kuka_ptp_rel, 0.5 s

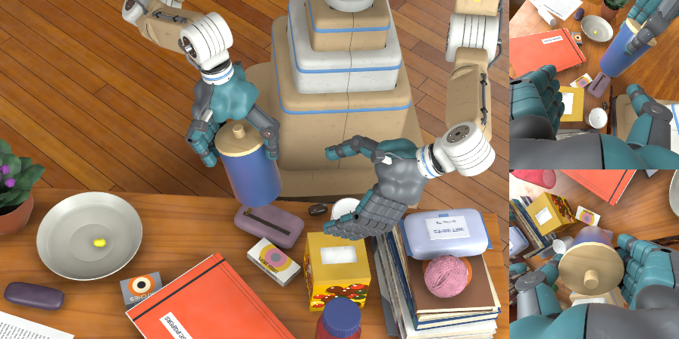R joints 19 40 119 56 -108 147, 480 -291 282, 17 23 -96, -42 -86 -28, 94, tips 0 -67 180, 43 53 184, 14 53 184, -14 53 184, -43 53 184. L joints 54 -1 58 54 -96 35, 605 -103 285, -18 -74 -65, -95 -3 30, 132, tips 0 79 181, 43 -79 184, 14 -79 184, -14 -79 184, -43 -79 184. Torso joints 324. Camera 1520 -363 1581, -60 6 -80, 7 100 2

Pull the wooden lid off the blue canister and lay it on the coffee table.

R: PTP_REL {A1 1.28, A2 -3.34, A3 5.66, A4 1.11, A5 0.37, A6 5.51}
R: GRIP(79.8)
L: PTP_REL {A1 5.50, A2 0.66, A3 -18.51, A4 12.29, A5 -4.03, A6 -34.71}
L: GRIP(135.8)
L: SET_thumb({thumb_x 0.0, thumb_y 2.0, thumb_z -0.9})
